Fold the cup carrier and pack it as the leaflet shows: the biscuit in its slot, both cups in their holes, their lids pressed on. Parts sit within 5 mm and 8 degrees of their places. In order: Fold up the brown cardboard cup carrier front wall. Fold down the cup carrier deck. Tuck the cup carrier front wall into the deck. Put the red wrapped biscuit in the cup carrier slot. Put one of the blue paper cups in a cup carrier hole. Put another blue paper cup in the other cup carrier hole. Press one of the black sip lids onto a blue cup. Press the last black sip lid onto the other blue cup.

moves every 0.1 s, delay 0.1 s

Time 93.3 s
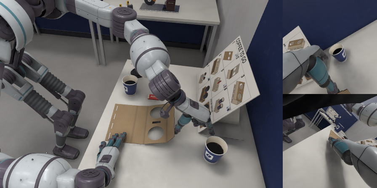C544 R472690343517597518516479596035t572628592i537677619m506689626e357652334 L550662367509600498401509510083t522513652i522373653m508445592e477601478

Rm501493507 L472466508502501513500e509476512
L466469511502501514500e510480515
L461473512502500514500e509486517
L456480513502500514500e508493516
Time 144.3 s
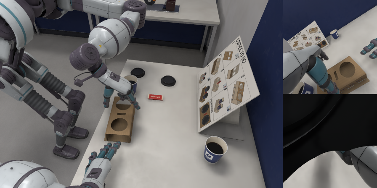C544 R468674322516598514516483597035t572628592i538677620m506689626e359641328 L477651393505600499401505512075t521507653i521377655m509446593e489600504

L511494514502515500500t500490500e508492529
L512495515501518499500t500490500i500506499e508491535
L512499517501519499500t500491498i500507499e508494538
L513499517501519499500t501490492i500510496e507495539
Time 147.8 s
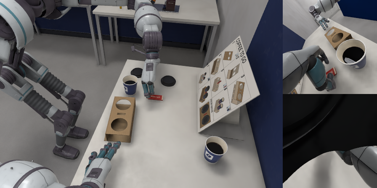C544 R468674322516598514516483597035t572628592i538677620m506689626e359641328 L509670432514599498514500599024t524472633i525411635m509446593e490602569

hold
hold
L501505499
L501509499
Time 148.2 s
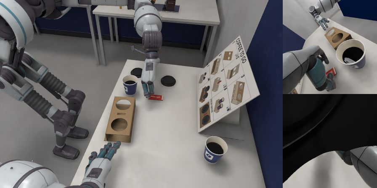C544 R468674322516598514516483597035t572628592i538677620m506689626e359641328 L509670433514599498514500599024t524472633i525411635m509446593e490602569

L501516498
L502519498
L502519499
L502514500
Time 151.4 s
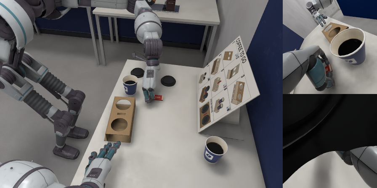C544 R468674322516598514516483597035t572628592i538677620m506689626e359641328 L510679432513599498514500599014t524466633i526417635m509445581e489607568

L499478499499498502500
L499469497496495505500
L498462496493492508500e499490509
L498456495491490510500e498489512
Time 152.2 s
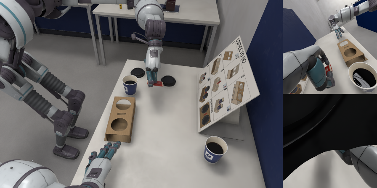C544 R468674322516598514516483597035t572628592i538677620m506689626e359641328 L508651429495598482492517598014t524466633i526417635m509445581e488600574

L492475492490489512500
L491485491490488512500t501498500m500499499
L490492489490488512500
L490498488490489512500i501504499
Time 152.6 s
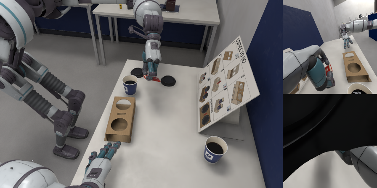C544 R468674322516598514516483597035t572628592i538677620m506689626e359641328 L504641424482593467472528592015t524466633i526418635m509445581e487601578

L489501487490489512500e496513504
L490503488490489512500e496515504
L489502488490489512500
L488504488490488512500
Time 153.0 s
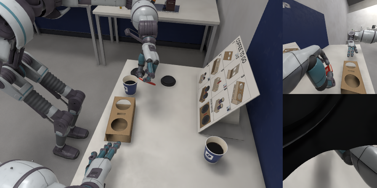C544 R468674322516598514516483597035t572628592i538677620m506689626e359641328 L499641418473583451453533582015t525467633i526418635m509444580e486606579

L488502487490488511500
L488502487490489511500
L488502486490489512500
L487502486490488512500
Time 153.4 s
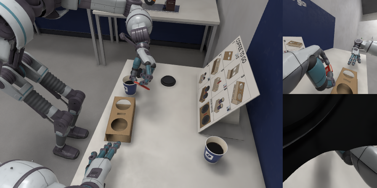C544 R468674322516598514516483597035t572628592i538677620m506689626e359641328 L494641412470570436435534568015t525467633i526418635m509444580e482621579

L487502487490488512500
L487502487490488511500
L487502486490488511500
L487503486490488512500
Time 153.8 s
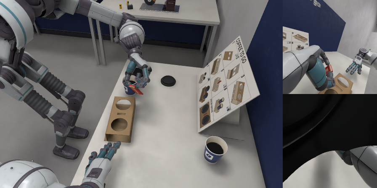C544 R468674322516598514516483597035t572628592i538677620m506689626e359641328 L488641406471555422419529551015t525467633i526418635m509444580e474644574

L487503486490488512500e463558475
L486503486490488511500
L486502486490488511500
L486503486490488512500
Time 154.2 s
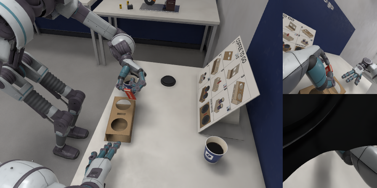C544 R468674322516598514516483597035t572628592i538677620m506689626e359641328 L483641400476539411408520534015t525467633i526418635m509444580e459668564

L486503485491488512500
L486504485491488511500
L487504486491489510500
L488509489493491508500e452529470
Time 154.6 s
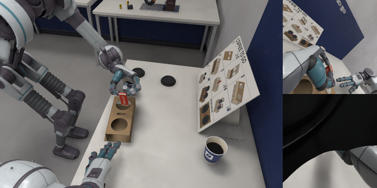C544 R468674322516598514516483597035t572628592i538677620m506689626e359641328 L478641394486523404402508516015t525467633i526419635m509444580e439687549

L490514491495493506500e460521479
L495516494497496504500
L498515497
L500509499
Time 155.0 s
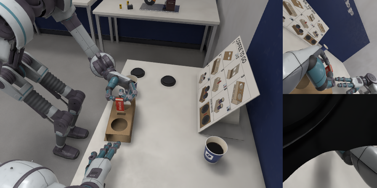C544 R468674322516598514516483597035t572628592i538677620m506689626e359641328 L475646391492516402400500508015t525467633i526419635m509444580e423696541

hold
hold
hold
L500501500500499500500
L501503501499498500500
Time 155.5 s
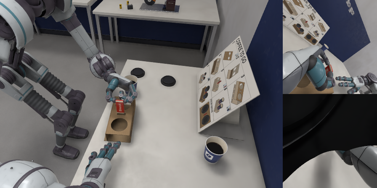C544 R468674322516598514516483597035t572628592i538677620m506689626e359641328 L475648391492516402400501508015t525467633i526419635m509444580e421697541

L501504501
L501504501499498499500
L501502501
L500501500500500500500
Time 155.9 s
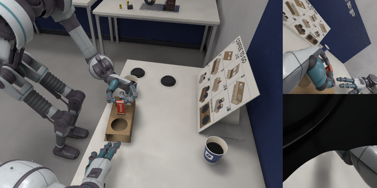C544 R468674322516598514516483597035t572628592i538677620m506689626e359641328 L476649391495515401400501505015t525467633i526419635m509444580e418698540

L500500500
hold
hold
L500501501
L500502501500500501500
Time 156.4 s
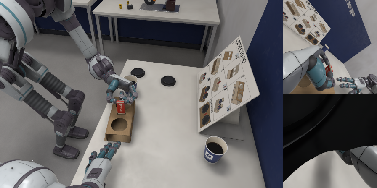C544 R468674322516598514516483597035t572628592i538677620m506689626e359641328 L476649391495515401400501506015t525467633i526419635m509444580e418699540

L500503501
L500503500
L500503500
L500503500
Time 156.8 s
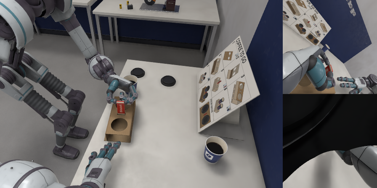C544 R468674322516598514516483597035t572628592i538677620m506689626e359641328 L476650392495515401400500506015t525467633i526419635m509444580e417699541

L500503500
L500503500
L500503500
L500503500
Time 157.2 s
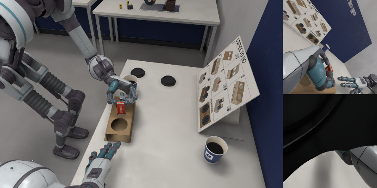C544 R468674322516598514516483597035t572628592i538677620m506689626e359641328 L476651392495515401400500506015t525467633i526419635m509444580e417699541

L500504500
L500505500
L500506500
L501506500
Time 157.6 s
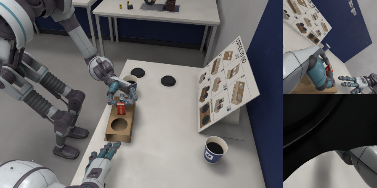C544 R468674322516598514516483597035t572628592i538677620m506689626e359641328 L476653392495515401400500506015t525467633i526419635m509444580e416699541

L501506500e503499504
L500505500e503499504
L500505500e500500503
L500505500e497501501
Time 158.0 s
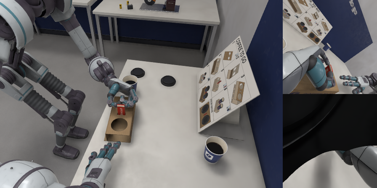C544 R468674322516598514516483597035t572628592i538677620m506689626e359641328 L476656392495515401400500506015t525467633i526419635m509444580e416699543

L500505500e497501501
L500505500e497501502
L500506500e497501502
L500506500e497501502
